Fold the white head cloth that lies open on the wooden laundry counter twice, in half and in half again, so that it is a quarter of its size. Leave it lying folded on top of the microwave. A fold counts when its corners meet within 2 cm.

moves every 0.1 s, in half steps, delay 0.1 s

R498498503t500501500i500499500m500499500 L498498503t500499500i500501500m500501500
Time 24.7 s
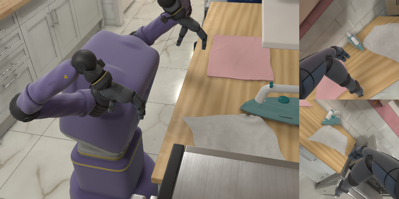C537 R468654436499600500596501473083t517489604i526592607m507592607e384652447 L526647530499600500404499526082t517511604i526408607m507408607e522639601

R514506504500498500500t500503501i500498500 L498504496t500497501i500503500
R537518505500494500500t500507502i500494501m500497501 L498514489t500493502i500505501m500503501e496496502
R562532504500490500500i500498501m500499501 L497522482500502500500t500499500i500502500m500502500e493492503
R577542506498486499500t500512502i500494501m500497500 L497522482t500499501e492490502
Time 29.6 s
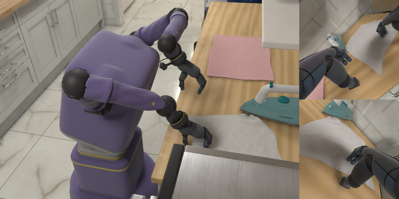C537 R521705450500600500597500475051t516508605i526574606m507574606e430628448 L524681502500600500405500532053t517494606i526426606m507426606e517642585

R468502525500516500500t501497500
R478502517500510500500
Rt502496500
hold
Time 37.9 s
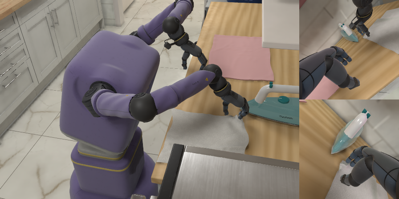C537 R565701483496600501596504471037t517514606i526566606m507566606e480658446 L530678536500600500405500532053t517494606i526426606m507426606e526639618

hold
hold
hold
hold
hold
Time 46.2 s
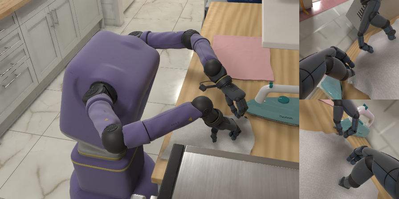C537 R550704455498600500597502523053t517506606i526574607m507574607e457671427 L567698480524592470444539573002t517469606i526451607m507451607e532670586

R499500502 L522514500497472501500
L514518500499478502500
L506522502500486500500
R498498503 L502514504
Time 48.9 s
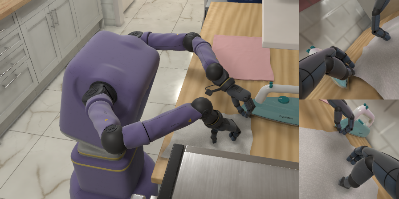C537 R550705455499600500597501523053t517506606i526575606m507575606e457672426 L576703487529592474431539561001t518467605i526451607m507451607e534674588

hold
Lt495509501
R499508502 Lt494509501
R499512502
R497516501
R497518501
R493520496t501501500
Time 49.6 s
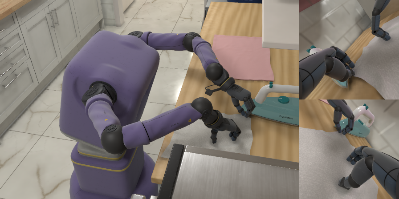C537 R550705455500600500597500523054t516505606i526575606m507575606e457672426 L576703487529592474431539561002t516469605i526451607m507451607e534674588

R489522491 Lt496508502
R487522487
R486522484
R487522483i500497501m500497501
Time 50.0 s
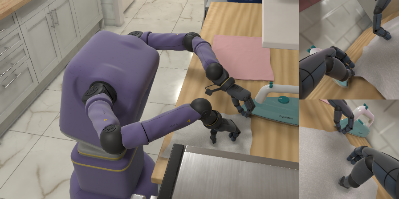C537 R549705454500600500597500523052t518509605i526576606m507576606e456672426 L576703487529592474431539561002t517468606i526451607m507451607e534674588

R486522481t498497500
R486522481t497496500i500496500m500496500
R486522481t497495500i500495500m500495500 Lt496509501
R488524485i500495500m500495500
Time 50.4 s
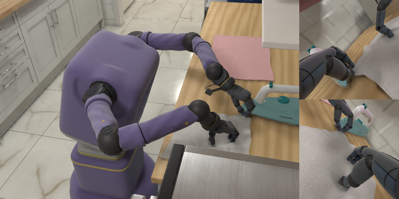C537 R547705451500600500597500524052t519509605i526577607m507577607e454673425 L576703487529592474431539561002t517468606i526451607m507451607e534675588

Rt496494500i500495500m500495500
Rt496493500
Rt495493500i500495500m500495500
Rt495492500
hold
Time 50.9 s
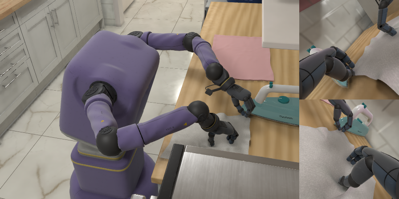C537 R547705451500600500597500523051t517507606i526574607m507574607e453673425 L576703487529592474431539561002t517469605i526451607m507451607e534675588

hold
R492524490t496492499
R490524486m500496499
R487524483t496492499i500497499
R484522480m500497499
R484524480m500498500 Lt495509501
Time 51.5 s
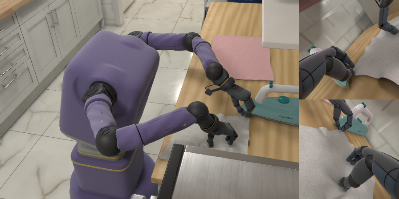C537 R546705449499600500597501523049t518508605i526572606m507572606e452673424 L576703487529592474431539561002t517469605i526451607m507451607e534674588

R485524483
R485522483t494490500i500501501m500501501 Lt494508501
R484524480t493488500i500502501
R484524480t493487499m500501500
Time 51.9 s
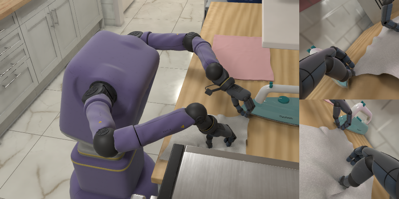C537 R544705448499600500597501523047t519510606i526572606m507572606e451673424 L576703487529592473431539561003t518470605i526451607m507451607e534674588

Rm500501500
Rt491484498i500501500 Lt493507501
Rt491483498i500501500
Rt490482498m500501500 Lt493506501
Rt490481497
R497524498t489481497i500502500 Lt492506501
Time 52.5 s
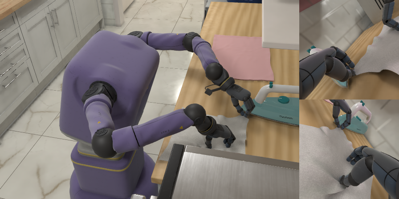C537 R543705447499600500597501523048t519510606i526574607m507574607e450673424 L576703487529592473431539561003t518470605i526451607m507451607e534674588

R504522505t489480496i500501500 Lt492505501
R508522510t494486498i500499500m500500501e514496504
R509520513t499500500i500497500m500499500e513488506
R509518515t502509500i500495499m500498500e517496506
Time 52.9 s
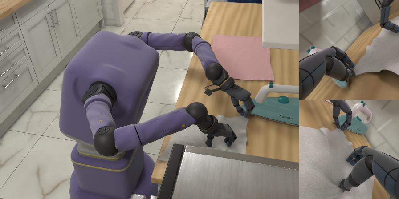C537 R545705449499600500597501522052t515503605i526570606m507570606e452672424 L575703487529592473431539561003t517469606i526451607m507451607e534675587

R511518516t502512500i500494499m500498500e520502506
R511516519t502509500i500496500e522500507 L506506506t494505500
R511516519i500497500m500499500 L506504506
R508514514m500499501 L504496505
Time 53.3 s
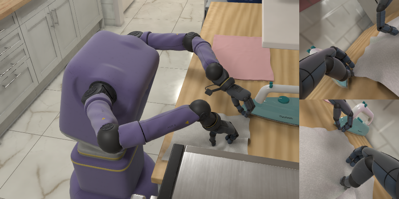C537 R548705452499600499597501523041t515510605i526566606m507566606e455670426 L576703487529592474431539561002t513469605i526451607m507451607e534674588

Rt502503500 L501484506t498505501
Ri500499501 L492472505t500503501
L484466506t503499500
L479468508t505496500
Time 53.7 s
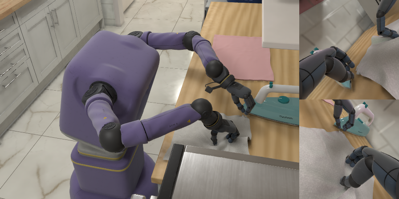C537 R549705453499600499597501523039t515510605i526564606m507564606e456670426 L575699488529592474431539561007t512473606i526451607m507451607e534672588

L476474508
Rm500500501 L482484505
R498516503t501502500
hold
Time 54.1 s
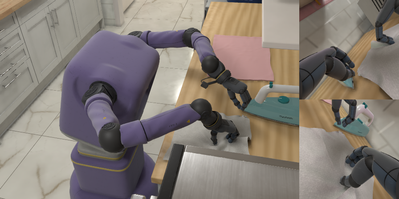C537 R549705453500600500597500523039t516510605i526564606m507564606e455670426 L572695489529592474431539561003t516470606i526451607m507451607e534670590

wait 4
L500500500
hold
hold
hold
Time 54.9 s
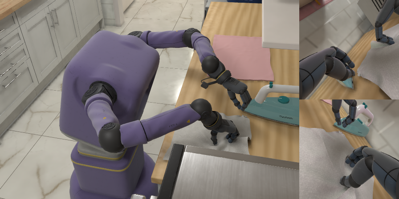C537 R549705453500600500597500523039t516510605i526564606m507564606e455670426 L572695488529592474431539561003t516470606i526451607m507451607e534670589

R488516490 L476494511496496495500
R479516477 L452490517494494491500e504484519
R473516471 L439486518492492490500t501499500
R474516469i500499500m500499500 L437488517492492490500
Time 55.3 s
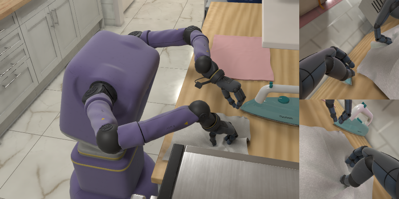C537 R546705449500600500597500523035t517513605i526564606m507564606e452671425 L564694491535589472431545556003t516469606i526451607m507451607e535667593

R478516472 L436492511494492491500
R480512475t499499500 L436498507493492493500e494490491
R487492487 L440504497494492494500
R497468501498502503500 L450506489496494495500
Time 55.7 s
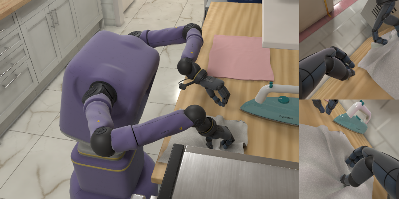C537 R543705445499600500597502523034t517513605i526563606m507563606e449672424 L551693492542585470430552549002t517469606i526451607m507451607e533665592

R515448521496506502500t500498500i500502500m500502500 L453508484498496496500
R530446543493510503500i500504500m500505500 L456510484498496496500
R546464562488514504500t500498500i500506500m500506500 L458514480498496496500e487522461
R557482574487520506500t500501500i500502500m500502500 L462516478498496496500e486522463
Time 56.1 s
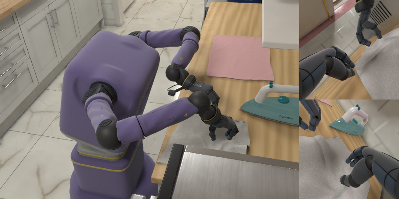C537 R548696450497600496598504517038t517512605i526566606m507566606e454666427 L542696489545584470430555547002t517469606i526451607m507451607e531666586

R561494579488522504500 L466514479
R557498579488518504500i500499500m500500501e581474559 L470510483498498499500e488520471
R547508568491514504500t500506500i500497500m500498500 L479506492498498499500e495520482
R535518553493510503500t500501500i500500501m500500501
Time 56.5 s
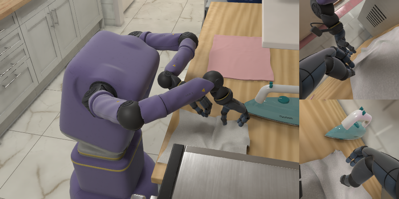C537 R562696468491599487600509501038t517514605i526567607m507567607e474657441 L535699484547583470430556544002t517469606i526451607m507451607e528670578

R520522536494506501500t500505500i500496500m500498500
R509522527t500499500i500499500m500499500
R504514517
Ri500501500m500501500
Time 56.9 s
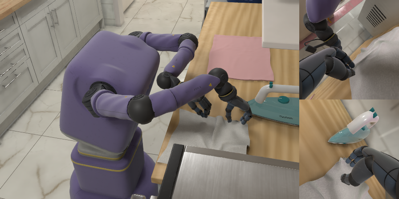C537 R565701473490598485599510499034t517516605i526565607m507565607e478657445 L535699484548583470430556544002t517469606i526451607m507451607e528670578

hold
hold
R507496504e515518502 L502500515
R513498509e523530508 L506500528
R512504510e524540503 L507506526
